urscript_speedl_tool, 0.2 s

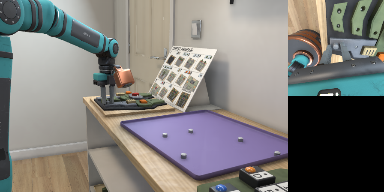R -156 285 1256, 0 100 0, 81 0 59, 27. Base. Camera 333, 0 21 98, 100 0 0

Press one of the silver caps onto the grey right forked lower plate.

speedl(in_tool([0.000, 0.001, -0.007, 0.00, 0.00, 0.00]), a=5)
rq_move(192)
set_base([0.000, 0.000, 0.00])
